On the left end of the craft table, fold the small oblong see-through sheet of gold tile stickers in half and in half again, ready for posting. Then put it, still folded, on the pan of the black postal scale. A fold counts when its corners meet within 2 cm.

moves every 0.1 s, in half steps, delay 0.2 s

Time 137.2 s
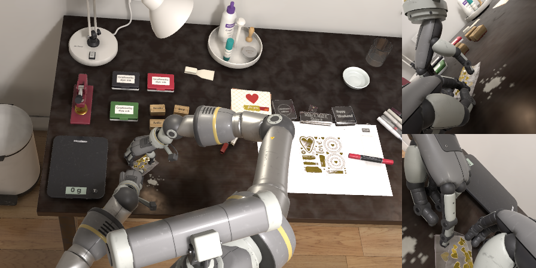C555 R502897486503600500400503492044t513512604i517569605m503569605r489563602l477565592e591820471 L498900466502598519490519402000t527434579i524408602m504466554r492468550l482468546e456858366

hold
R504508501 Li500505502
R504502501
R504488501
R506472500 L499506498i499505501
R520456503 L499500498
R543454508501500502500 L499492496
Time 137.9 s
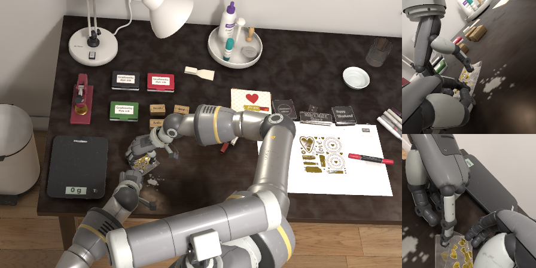C555 R503894486505600500400505492043t513512604i517569605m503568605r489563602l477565592e593819471 L498900466502598519490519402000t527434579i524408602m504466554r492468550l482468546e456858366

R572466511498500513500t500497500i500501500m500502500r500507500l500506500 L503482490e489488500
R594482513497500522500 L507476483i500501500e486490496
R603494515498502524500m500501500l500505500 L513480476i501497499e490498491
R592498514498502520500 L516488473i501496499e493504487
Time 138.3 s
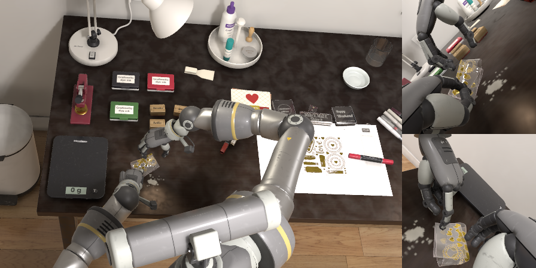C555 R520886489493600500401493493047t513510604i517570605m503570605r489569602l477570592e609814465 L499896463502598518490518402000t527434579i524412603m504466554r492468550l482468546e454856366

R556502508500500511500t500499500 L510496481
R518504504 Li500498500
L500502500
hold
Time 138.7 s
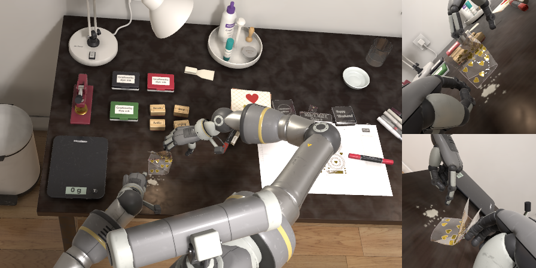C555 R530886490486599500401486493047t513509604i517570605m503569605r489570602l477571592e619811459 L501895460502598517490518402000t527434579i524408602m504466554r492468550l482468546e453857364

hold
L500502500
L499504498
R499504498 L501504497
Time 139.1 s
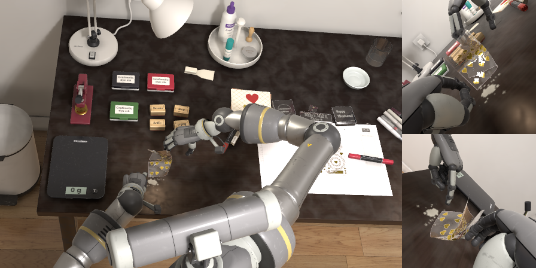C555 R530886490486599499401486493048t513509604i517570605m503569605r489570602l477571592e618811459 L501895460502598517490517402000t527434579i524408602m504466554r492468550l482468546e453857364

hold
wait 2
Rt502501500i500501500
Rt520511500i501513499m500507501r500502500
Rt540531491i502530492m500522502r499510500l498505498
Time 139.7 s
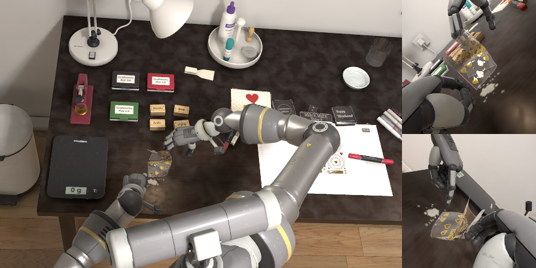C555 R530886490486599499401486493048t513509604i517570605m503569605r489570602l477571592e618811459 L501895460502598517490517402000t527434579i524408602m504466554r492468550l482468546e453857364

Rt543549477i504539484m500540494r498527496l495513495
Rt522559464i504534481m500545484r497543485l492525486
Rt495552464i503521484r497536484l493523485
Rt489530478m500515489r498522485l495515488
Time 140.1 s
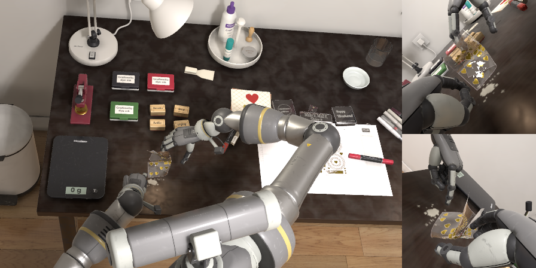C555 R530886490486599499401486493045t559546591i520605595m503601604r488590601l473580589e618811459 L501895460502598517490517402000t527434579i524408602m504466554r492468550l482468546e453857364

Rt494510492
Rt498498504i501496504m500488508r500500499l499501499
Rt493492511i501487512m501442514r502464517l501490507
Rt485487514i502481515m501414485r505423504l507453511
